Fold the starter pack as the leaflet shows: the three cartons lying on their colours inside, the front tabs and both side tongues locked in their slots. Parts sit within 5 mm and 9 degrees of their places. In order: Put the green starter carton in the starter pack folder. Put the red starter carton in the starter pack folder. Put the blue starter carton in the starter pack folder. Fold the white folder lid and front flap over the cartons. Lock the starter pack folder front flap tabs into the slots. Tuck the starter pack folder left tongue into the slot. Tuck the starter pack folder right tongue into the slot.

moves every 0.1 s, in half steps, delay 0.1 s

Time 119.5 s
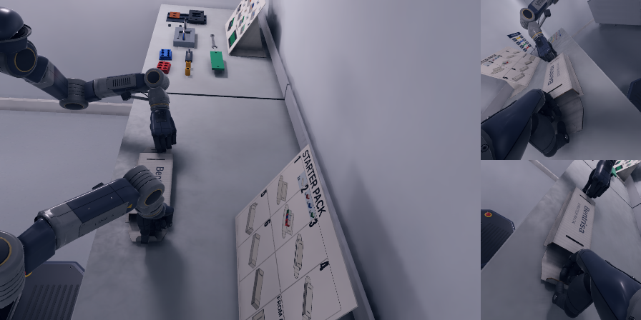C538 R460694412498597475508525596002t518534606i518559608m506543574r490540566l478539559e418628338 L452695502504599483475517595002t517465605i518439608m506457574r490460566l478461560e375671544

R495502513520500500500 L498506498498500500500t501496499i501506497m500500497
R495500513522500498500i499502501 Li501504498m500500497r500500497l501500497
R495500511522500498500t501503498i499503501 Li500501500m500500497r500500497
R495502509522500498500 Lt500501501i500498501m500500497r500500497l501500497
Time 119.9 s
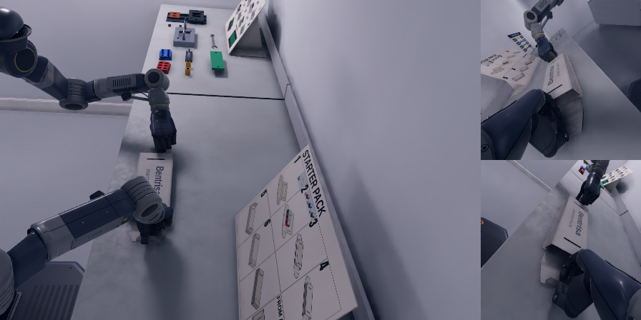C538 R459695414499599488509512599001t518535606i518559608m506543574r490540566l478539559e413633335 L452695502503598483475518595000t518462604i519445605m506457571r490460564l479461558e375671544

R495502509522498498500i499503500 Li499497502m500500497r500500497l500500498
R497502506522498498500t500500501 Lt499503502r500499498l500499498
R497504506522500498500i499503500 Li499497501m500499499
R496504504520500498500t499498502e476530496 Lt499504502i499497501m500500501r500499501l500500501
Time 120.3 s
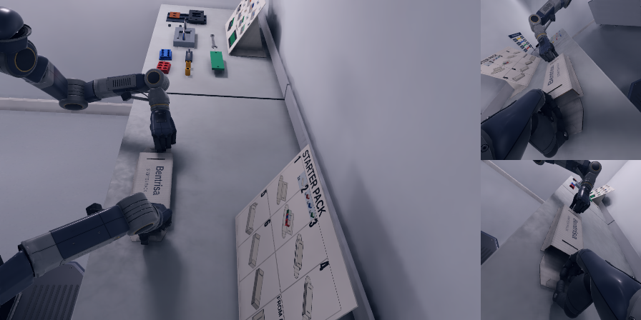C538 R459695415500600504509496600000t518537604i518560608m506543574r490540566l478539559e407641333 L452695502503598482475518595000t518462604i519444606m506457568r490460560l479460555e375671544

R498502500518500498500 Lm500500502r500500502
R498504500514500499500t500498503i500499500 Lm500500503r500500503l500501502
Rt500497503 Li500497501m500500503l500500502
Lr500500502
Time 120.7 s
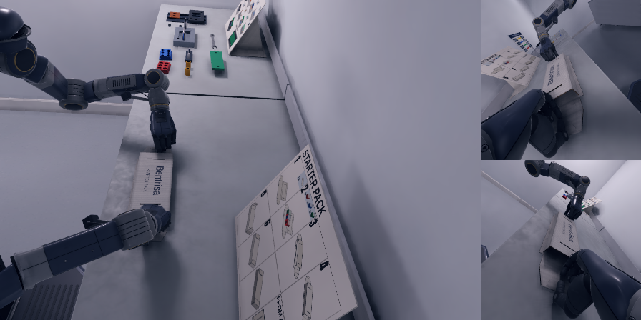C538 R459695416502599517509483598002t518536604i518562608m506543574r490540566l479539559e402647332 L452695502503598483475518595000t518462604i519443607m506457569r490460562l478460556e375671544

Rt499496503 Lm500500502l501500501
Rt499496503 Lr500500501
R498502500t499495504 L498500498i499497501l501501501
R500494498504498500500 L498494500498500498500m500500501r500500501
R500486496506498499500t499495504 L499486506496500498500l500500501
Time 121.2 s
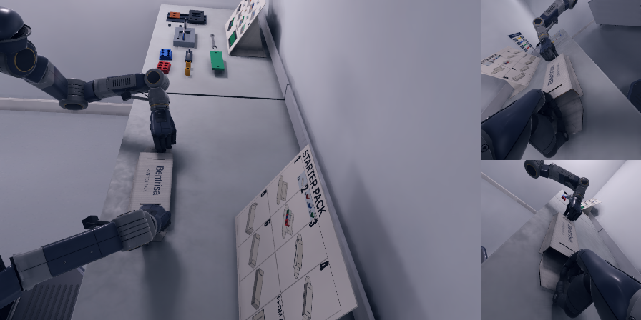C538 R459695416502598518508482598002t518535606i518561608m506543574r490540566l479539559e402647332 L452695502503598482475518595000t517463604i518441607m506457572r490460564l479461558e375671544

R499484490508500499500t500496502 L497482516494500497500t500503502m500500502r500500502l500500501
R499484486510500499500 L496484522490500497500t500503502l500500501
R499484484514500499500 L494488525488500497500t500503502l500500501
R500484482514500499500t500502498 L496488524488500497500t500503501
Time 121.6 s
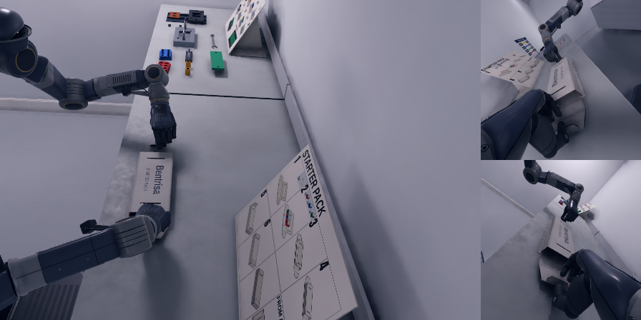C538 R460692414502597524508476597007t517530609i518561608m506543574r490540566l479539559e399648331 L452691506505597476475524594003t517466606i518440608m506457574r490460566l479461559e374671545

R500486480510500499500t500503498 L496488522490500497500t500501500
R498492482508500499500 L498490518492500497500t500500499
R497496490
Re502494498 L498498502t500499500
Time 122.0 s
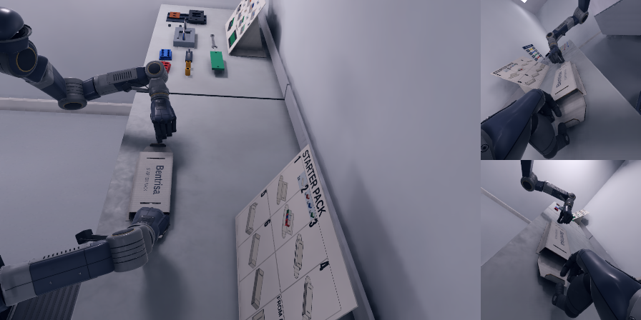C538 R460689410503595532508468595005t517533607i518561608m506543574r490540566l479539559e395651331 L452689510508595469476532592004t517467606i518440608m506457574r490460566l479461560e373671545

hold
hold
R497502508486494501500t500495499i500504499 L496502498514506503500t500505501i499495500
R495508514472486503500 L494504497527512508500t500505500
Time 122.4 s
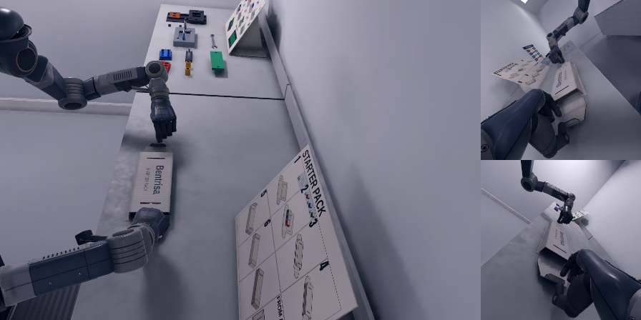C538 R460690410502595530508470595004t517533607i518561608m506543574r490540566l479539559e395651330 L452689510507595471476530592003t517467607i518439608m506457574r490460566l479461560e373671545

R497514514468484501500t500496500 L495510494531514507500
R501518508470484499500 L497516494531516505500
R500514504472488499500e547458514 L498518496526512504500e523476514
R498508502474494498500 L496516498520506502500
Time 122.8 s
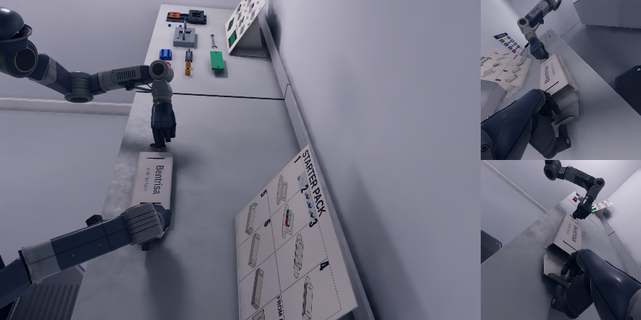C538 R460693412500600507496493600011t517528606i518565607m506543574r490540566l479539559e406642332 L451692510500600493486507599011t517471607i517435608m506457574r490460566l479461560e378666548

R496504500484498497500 L496508500510502501500
hold
L498500500500500500500
hold
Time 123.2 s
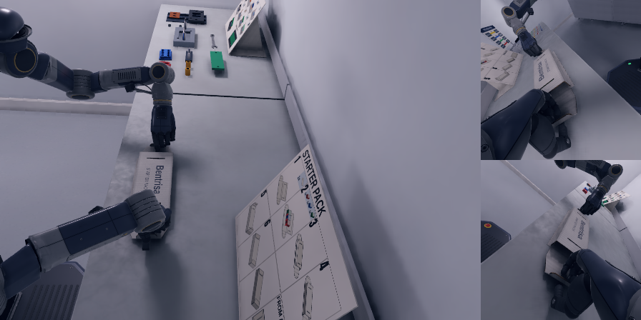C538 R460694411500600497494503600011t517528606i518565607m506543574r490540566l479539559e410637334 L451694510499600500488500599011t517471607i517435608m506457574r490460566l479461560e380664549

Rt500504500i500496501 Lt500496500i500504500
Rt500505500 L498502498t500495500i501505500
R498500500i500495500 Li501505500
Ri500494500 Li501505500
Rt500502500i501494500 L498500500t500499500i500505500
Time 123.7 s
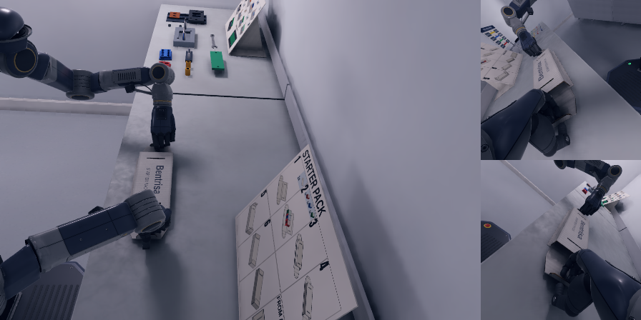C538 R460694411500600497494503600005t517532607i518562608m506543574r490540566l479539559e410637334 L451695510499600500488500599004t517467607i518439608m506457574r490460566l479461560e380665549

Ri501495500 Lt500499500i500505500
Rt500502500i501494500 Lt500498500i500505500
Rt500503500i500495500 Lt500497500i501505500
Rt500503500 Lt500496500i501505500
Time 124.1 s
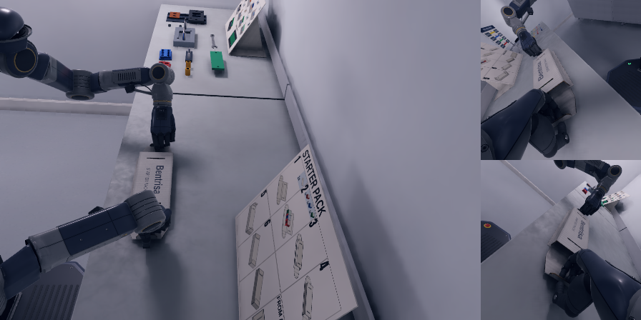C538 R460694411500600497494503600000t517535607i519555608m506543574r490540566l479539559e410637334 L451695510499600500488500599000t517466607i519445608m506457574r490460566l479461560e379665549

Rt500503500i500500499 Lt500496500i500501500
R498500498t500500499i500498498 Lt500500499
Rt500502498i501495497m500500498r500500499l500500499 Lt500499498i500504497r500500499
Rt501505496i502492495m500500497r500500497l501500497 Lt501497497i502507496m500500497r500500497l500500497
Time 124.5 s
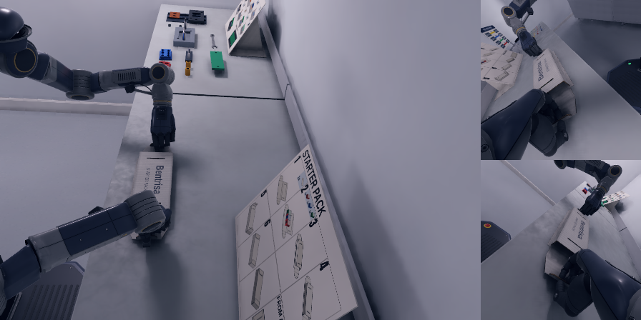C538 R460694411500600497494503600000t517537607i519554608m506543574r490540566l479539559e410637334 L451695510499600500488500599000t517463607i519447609m506457574r490460566l479461560e380665549

R498498500494498501500t501506496i502491495m500500497 L500496498508500501500t501494496i502509495l501500497
R498496502486500499500t501506497m500500497r500500497 L500492498520500502500m500500497r500500497
R498492502476500498500m500500497r500500497l501501498 L500488498528500503500t500493497i500508495m500500497r500500497l501499497
R496490504468500499500m500500497l501500498 L498484496535500505500m500500497
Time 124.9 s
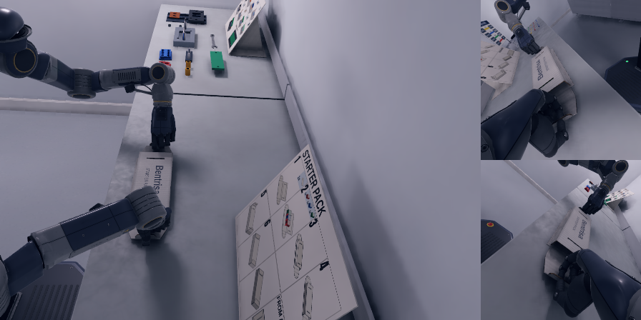C538 R460694412500600492494508600000t518538605i522552608m506543571r491540563l479539557e412635335 L451694510498600507488493599000t518462605i521448608m506457571r490460563l479461557e381663550

R499486508464500497500m500500497r500500497l500500498 L497482494537500505500m500500497r500500497l500500498
R499482510462500498500m500500497r500500497l500500498e552440545 L499480492539500504500t500494497m500500497r500500497l500500498
R499484508472500499500e540450538 L499484494528500503500m500500497l500500498
R498490504486500499500m500500497r499501497l500501498 L500492496512500501500i499508495m500500497r500499497l500499498
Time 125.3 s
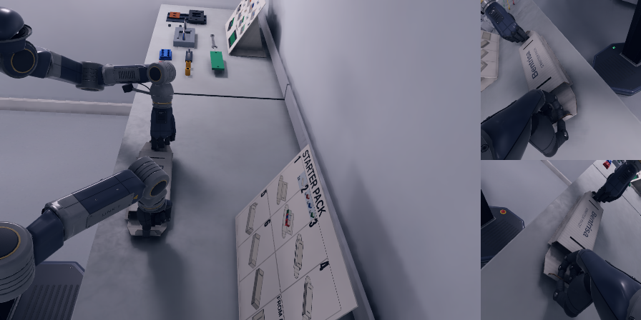C538 R459691412502594466494534594000t518538606i522551608m506543567r491540560l479539554e422623342 L451690510494594534488466593000t518462606i522448608m507457567r491460560l479460554e390656551

hold
L498498498502502500500t501494497m500499498l500499499
Rm500501498r500501499l500501499 Lm500499498r499499499l500499499
hold
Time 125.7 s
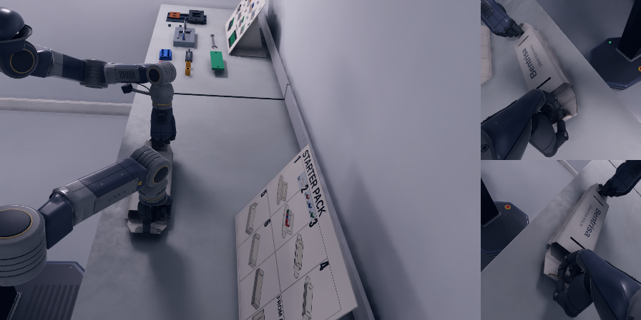C538 R459689412502592461495539592000t518538606i522551608m506543564r490541557l479540552e425620344 L451689509494592539489460591000t518462606i522449608m507456564r491459557l479459552e392654551

hold
R496490504506498499500t501506497m500501500r500502499 L500488496494500499500r500498499
R495480509508498499500 L501476490492500499500
R493476513502500500500 L499474484498500500500
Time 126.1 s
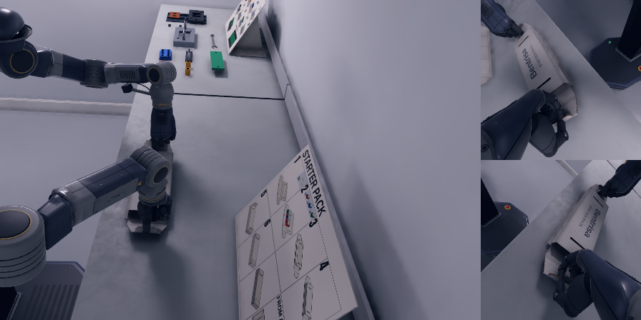C538 R459689413502593462494538592000t518537606i522551608m506544563r490542556l478541551e424620344 L451688509494592538489462592000t518462606i522449608m507456563r490458556l478458551e392654551

R494476517494500501500 L498478480506500501500
R496478520486500499500 L498480482514500503500
R496482520478500498500 L500482482522500502500e539464492
R496486520476500498500 L500486480524500502500e544450494
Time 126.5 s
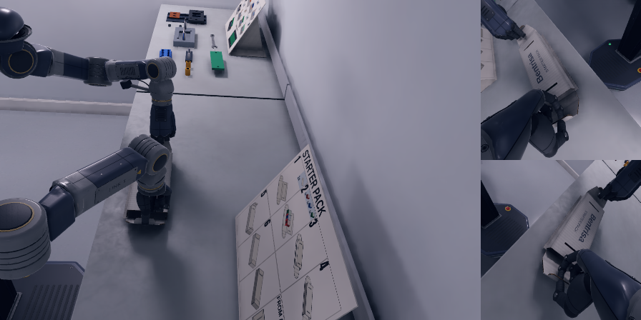C538 R459684416502591459494541591000t518537606i522551608m506545563r490543556l478541551e427617347 L451683506493591541489458590000t518463606i522449608m507456563r490457556l478458551e397651550

R496488520478500498500 L498488480522500504500e542450494
R497492512486500499500 L497492488514500503500e528466495
R498498502496500500500 L498498498502500500500
R497508488514500503500 L497506510486500497500
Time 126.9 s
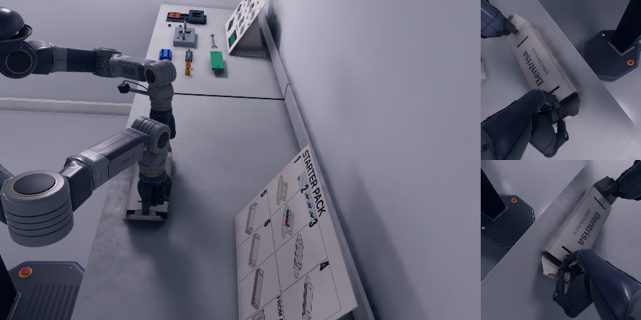C538 R458681419503584445495555583000t518537606i522551608m506545563r490543556l478541551e432611356 L452681503492583555490444583000t518463606i522449608m507456563r490457556l478458551e404641549

R498514478530500503500 L496512520472500497500
R502516474536500501500e458540436 L494516523464500497500t502493496m500499500
R502518476536500501500 L494518523463500495500
R502520480534500503500 L496518520467500495500
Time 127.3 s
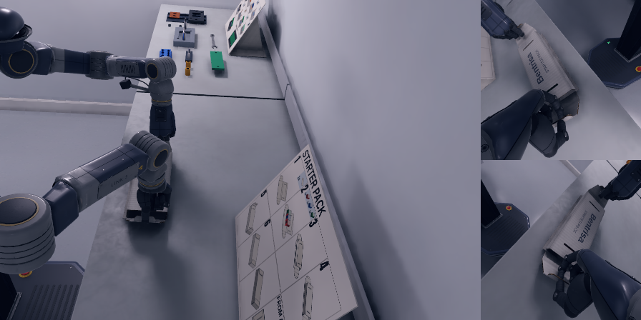C538 R459684416502592461494539592000t518537606i522551608m506545563r490543556l478541551e426617346 L451684506493592539489461591000t518463606i522449608m507455563r490457556l478458551e395648553

R502518482530500501500t502507496 L496516516471500495500
R501510488518500500500 L497508508482500498500
hold
hold
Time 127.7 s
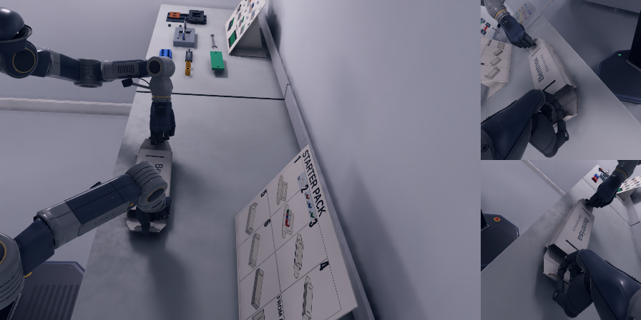C538 R459688413501598482494518598000t519537606i522551608m506545563r490543556l478541551e417628337 L451687509497598519488481597000t519463606i522449608m507455563r490457556l478458551e386655554

hold
Rt501505498 L498500500t501495498i499506496
Rt500502499i499498499 Lt500498499i499502499
Rt500499500i500501500 Lt500501500i500499500
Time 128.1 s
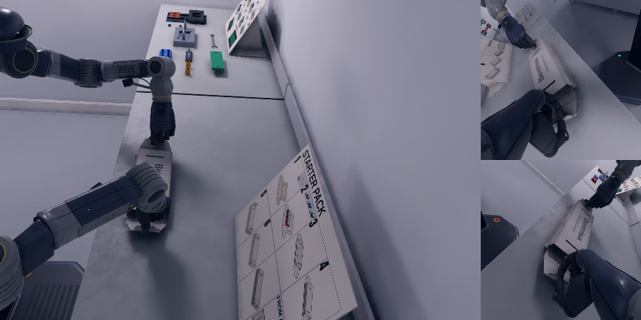C538 R459688413501598482494518598000t519537606i522551608m506545563r490543556l478541551e417628337 L451687509496598519488481597000t519462606i521449608m507455563r490457556l478458551e386655554

Rt500498500i500502500 Lt500502500i501498500
Rt500496501i501503500 Lt500504500i501497500
Rt500495501i501504500 Lt501505501i501496500
Rt499491500i499515500m500499505r500498504l500500503 Lt499511501i499485500m500501505r500502504l500501501
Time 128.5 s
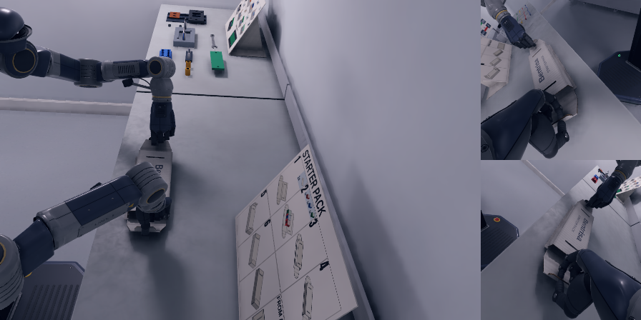C538 R459688413501598482494518598000t519535606i522553608m506545563r490543556l478541551e417628337 L451688509496598519488481597000t518465606i521447608m507455563r490457556l478458551e386655554

Rt499493500i498513500m500500506r500499504l500499503 Lt499507501i499487500m500502507r500501503l501502505
Rt499496500i497509500m500500506r500498507l501498506 Lt499503500i497491500m500502507r500502507l500501504
Rm500500506 Lm500500506r500501504l500501503
R498498500502500500500i498500500m500499505r500500503l500500503 L498498500498500498500i498500499m500500504l500500502
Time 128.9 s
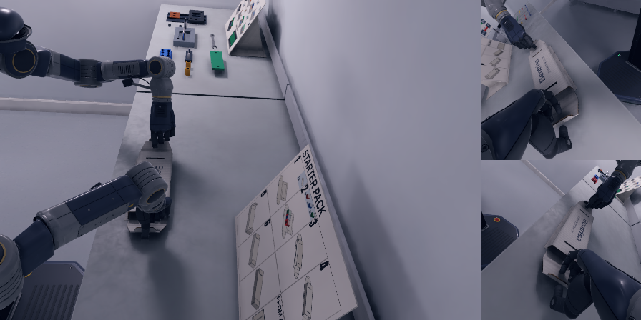C538 R459688413501598482494518598014t518527606i520567608m506545569r490541560l478540555e417628337 L451687509496598519488481597013t518473607i520433608m507457569r490458560l479460555e386655554

R500498496514504501500i498500500m500499504r500500502l500500502 L498498502484496497500i498500499m500500503r500500502
R499496492528508501500r500500502l500500502 L499496506472494497500l500500502
R497496490528508499500 L497498506473492494500i499500500r500500502
R497498492522506500500r500500502e468528485 L497498506480492496500r500500502l500500502e476516496
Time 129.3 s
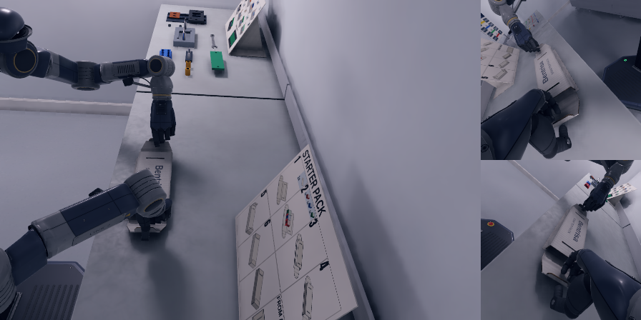C538 R459688413500600493497507600013t518527606i518567608m506544574r490541565l479539559e413632334 L451687509497600507485492599012t518472607i517433608m507457574r490459564l478460557e383658553

R500500496518506500500 L499500506482494496500
R500500496516506501500 L499502506484494497500r500501501
R498498496510504499500 L498500502490496499500
hold
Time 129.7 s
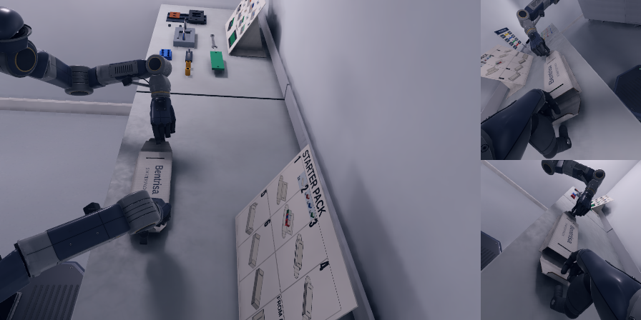C538 R459688412500600508502492600013t518527606i518567608m506543574r490541566l479539559e406639331 L451687510500600492480507598012t518472607i517433608m507457574r490459565l478460559e377662552

Ll501501501
hold
R498500500502500500500i500499500 L498500500498500498500
R496508500514504501500t500503499i500497499m500500499r500500499l500500499 L498506502488498497500t500497499i501503499m500500499l500500499
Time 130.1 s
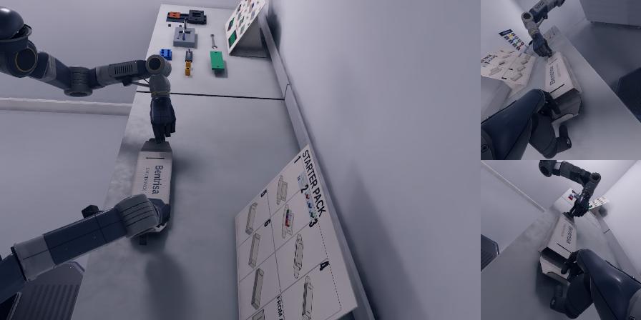C538 R459688412500600509502491600013t518527606i518567608m506543574r490541566l479539559e405639331 L451687510501600491480509597012t518472607i517433608m507457574r490460566l479461560e377663551

R496514500526508500500t499500500i500499500m500500501l500499500 L498514502475496494500t499500500i500501500m500500501l500499500
R498518500532508497500t500501500 L498518500469494493500i500501500l500499500
R498520500530506497500m500500501l500500501e459556508 L500518498471494493500t500501500l500500501
R497518506520504498500r500500501 L501518492482496496500
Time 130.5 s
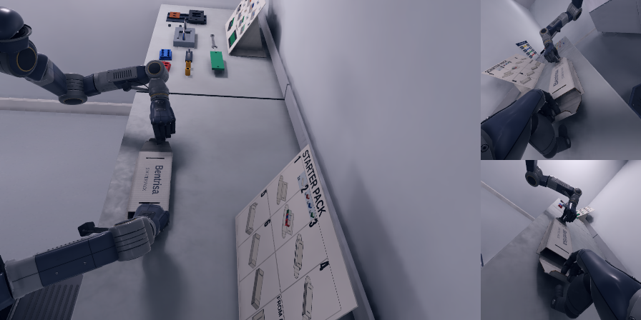C538 R459691413502596529507471596011t517528606i518566608m506543575r490541566l478539559e398649331 L451691509506596473477528593011t517472606i517434608m507457574r490460566l479460559e373668548

R497516514508502499500 L501516486492498497500
R496510522502500500500 L500508476
R496500526 L501500470
R494488527 L499486472m499499500e509494505
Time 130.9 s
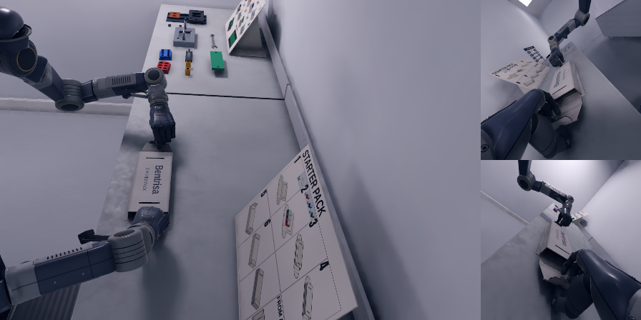C538 R459694416503594534508466594012t518528607i518566608m506543574r490541566l478539560e395655333 L452693506508594467476534591012t517473607i517434608m507457574r490460566l479461560e371672544

R496476520496500500500 L498474478504500502500t500499500e509488511
R496468520494500501500 L498468480506500503500
R494468525492498501500i499505501 L500468476508502503500
R495472529488500501500e536460499 L501474472510500503500
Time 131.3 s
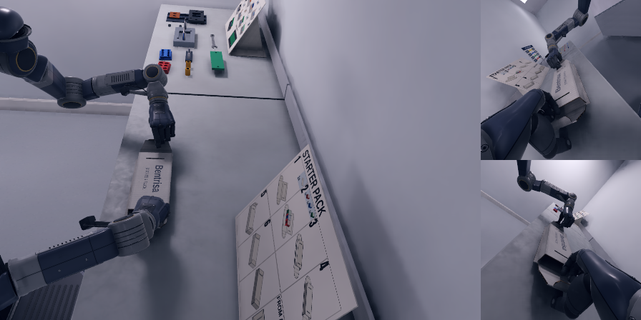C538 R459689421503595532508468594010t518528606i518562607m506543575r490541566l478539560e398652333 L452688501507595470476531592013t517474608i518434608m506456574r490460566l479461560e373671545

R495474533486500501500i499505501 L501476470512498503500t500497498
R495478537486502501500i499505502 L501480466512496503500t500496498m500501500
R498480540486508501500i499505502 L503486464512492503500
R495486537486516501500 L502490462512486503500m501501500
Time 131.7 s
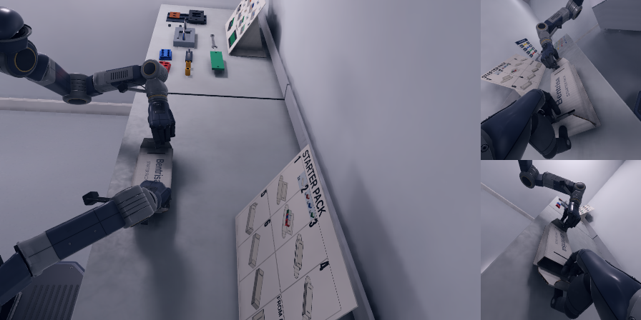C538 R458684428502598522510478597012t518528607i517567608m506544574r490541566l478539560e406644334 L453683495505598479474521594013t517473607i518434608m506456574r490460566l479461560e377668547

R493490533486522501500i500499500 L498492462513480505500t501496498
R491494529490524501500i500497499r500499499e527456506 L497496466508476503500e504498502
R492496525496524500500t499505496e521464506 L498498474504476502500t502495498
R494498517500516500500t499508495 L496498482502484500500
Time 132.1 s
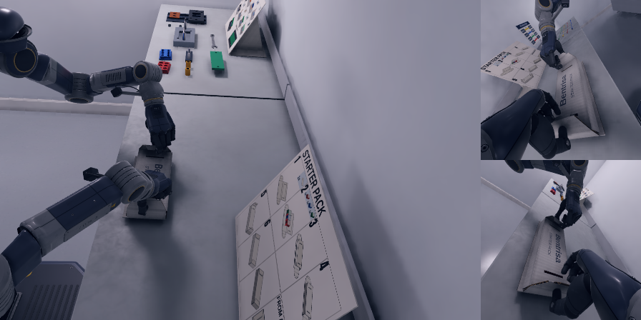C538 R457683434503599512525487596017t517523610i517567608m506543574r490541566l478539560e413635335 L453682488505599488459513590012t516473606i517434608m507457574r490460566l479461560e379667547

Rt500508496i500499500
Rt501507496
R498498500500502500500t501507496 Lt501499500
Rt502505497 Lt501500501
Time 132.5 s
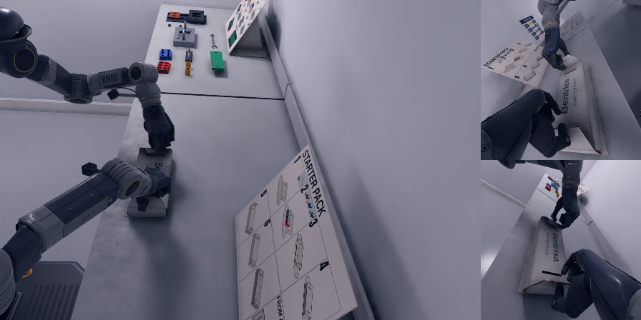C538 R457683435504599512530487595012t516528605i517566608m506544575r490540566l478539560e414632335 L453682486505599489454513588008t518469605i517434608m507457574r490460566l479461560e379667547

Lt501501501
Rm500500499 Lt501502501
Rt502503500 Lt500502501
Lt500502501
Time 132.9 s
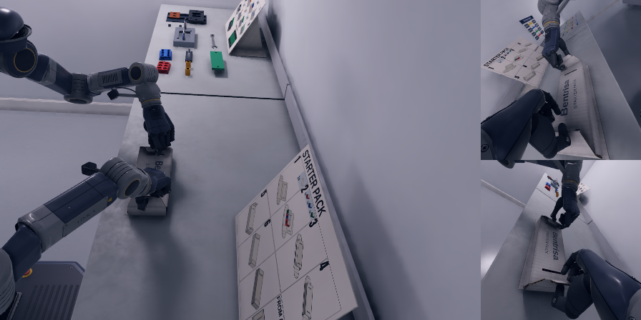C538 R457683435504599512531487594010t517530604i517566608m506544574r490540566l478539560e414632335 L453682487505599489455513588009t518469605i517434608m507457574r490460566l479461560e379667547

Rt501502501 Lt500503502
Rt501501501m500499500 L498500502500498500500
L497500506502494502500t500503502
Rt501500501 L495500513502488502500
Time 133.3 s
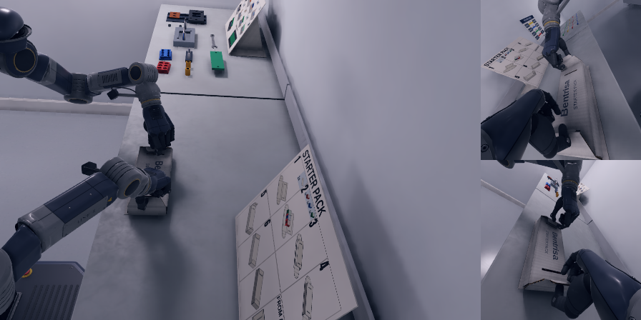C538 R457683435504599512531487594009t518530605i517566608m506544574r490540566l478539560e414632335 L453682487505599489453512588010t518471606i517434608m507457574r490460566l479461560e379667547

L493504515504484502500
Rt501500501 L495510514504482502500t499502501
L497512512504474504500
Rt500499500 L497512510504468504500
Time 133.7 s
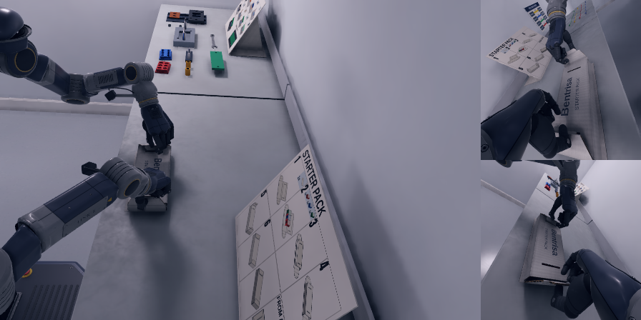C538 R457683435504599512531487594010t518530607i517565608m506543574r490540566l478539560e414632335 L452683489504600492442509581011t518472607i517434608m507457574r490460566l479461560e376668547

L495510509504476504500
L495508507505486506500
L499508506507494505500
Rt499500500 L498508504507500505500
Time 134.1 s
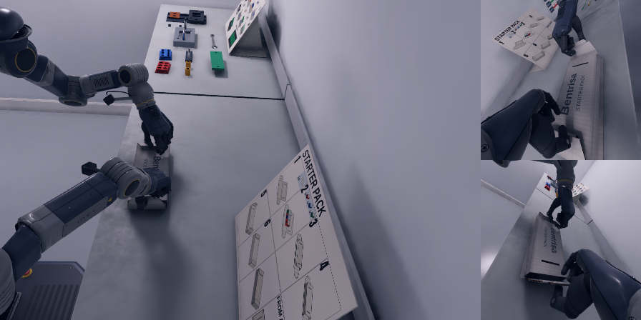C538 R457683435504599512531487594011t518529607i517565608m506543574r490540566l478539560e414632335 L452685491501600497430503572011t517472607i517434608m507457574r490460566l479461560e375669546

L498508502507500505500t501501501
L498510502507500505500
L498508504505500506500
Rt500500499 L497508506502500504500
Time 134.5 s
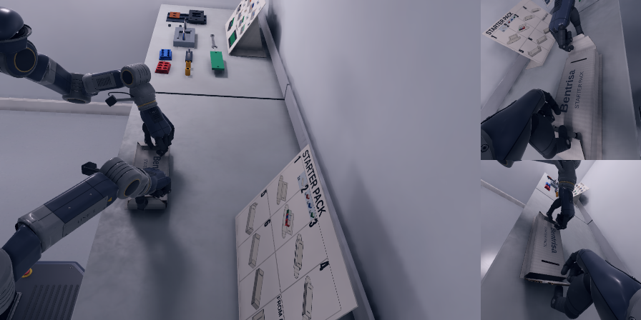C538 R457683435504599512531487594011t517528607i517565608m506543574r490540566l478539560e414632335 L452686492497600502430496572012t517472607i517434608m507457574r490460566l479461560e378667547

hold
hold
L498500502t501501500
hold
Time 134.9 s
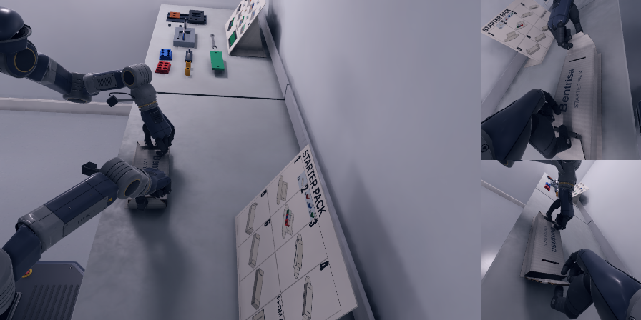C538 R457683435504599512531487594011t517528606i517565608m506543574r490540566l478539560e414632335 L451687493495600503430495572011t518472607i517434608m507457574r490460566l479461560e378667548

Ri500499500
R497502492498490500500t500505501i501495500 L498500500504500504500
R496504480496476500500 L498500500511500509500
R496508478498470500500t500504500 L500500500515500513500t499500500
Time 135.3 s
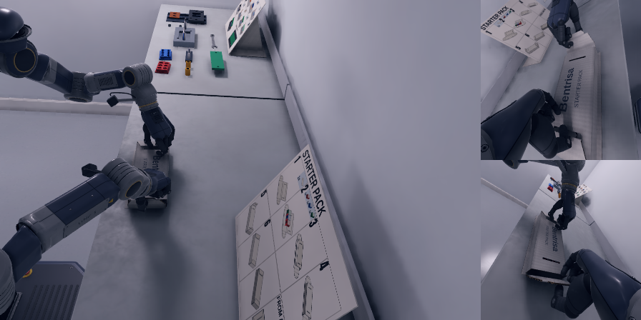C538 R457683434503599511525488596008t517530606i518563608m506543574r490540566l478539560e414632335 L451687493493600505431491572011t518472606i517434608m507457574r490460566l479461560e379666548

R496514482498472502500t500500499i500498499l501500499 L500502500513500515500
R496518482498478500500t501504497i501494497m500500498r500501498l501500498 L498500498509500509500
R498520482500488500500t501509495i502490494m500500497r500500497l501500497 L498500500
R500520482504496500500t500499500i500499500m500501500r500500501l500500501e485516493
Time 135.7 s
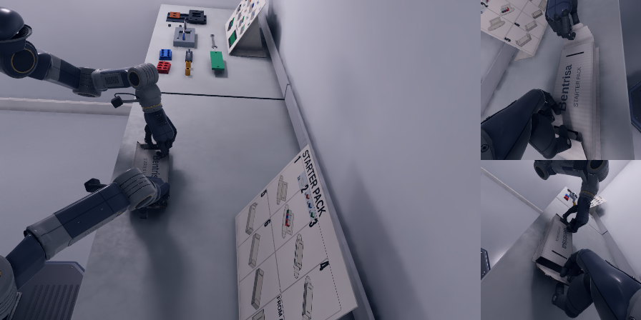C538 R456687429501599510507489599001t518534605i519558606m506543573r490540565l479539559e413637336 L451687493485598514432480570011t517472606i517435607m507457574r490460566l479461560e387661549

R500522482508498499500t500498501i499504502m500501502 L498500500500500500500
R500524482508500499500t499498502i498505503m500500502l500500502 Lt500500501
R499522486508502499500i499505503m500500501
R499520488i499503502
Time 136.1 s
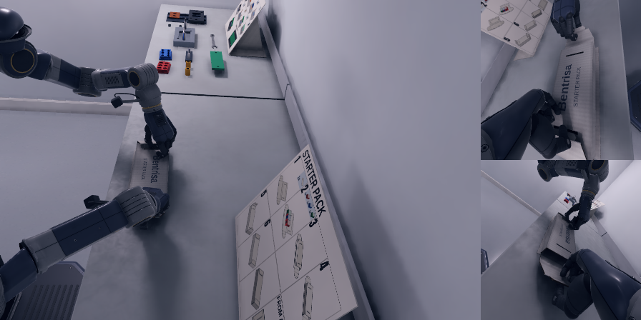C538 R457691425501599516506484599005t517532607i518561607m506544574r490540566l479539560e409642334 L451687493485598514432479570011t517472607i517435607m507457574r490460566l479461560e387661549

R499520492496500500500t500501500
R499518494484500501500 Lt500499500
R500512496472500503500t501502499
R500506498468500501500i500499500e548442516
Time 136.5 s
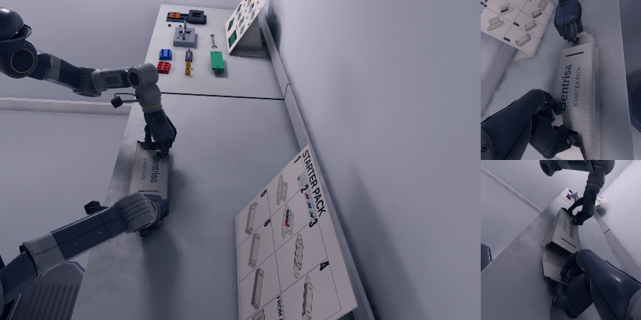C538 R457696423500600510506490599007t517531608i518563608m506544574r490540566l479539560e408643334 L451687493485598514432479570011t517472607i517435607m507457574r490460566l479461560e387661549

R498504498472500501500t501505497i501496498m500500499r500500499l500500499
R498504496480500502500t501507496i501493497m500500497r500500497l500500497
R498504496t501510495i502491497
Rt501509495i501492497m500500497r500500497l501500497 Lt500499499
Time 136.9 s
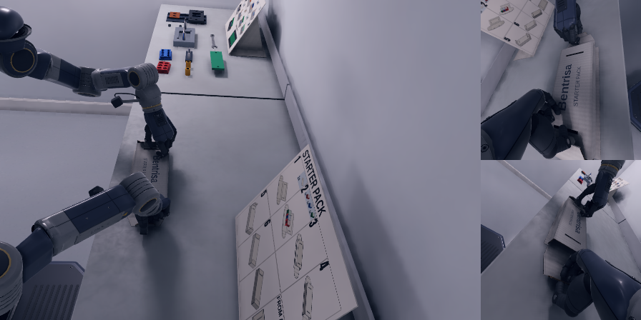C538 R457696423499600492506508600000t518535606i519558605m506544572r490540564l479539558e416633338 L451687493485598514432479570011t517472607i518435607m507457574r490460566l479461560e387661549

Rt500506497i500496499m500500497r500500497l501501497
Rt500502499i500499500m500500497
Rt500500501i500501501m500500497r500500497l500500498
Rt500499501i500502502m500500497r500500497l500500498
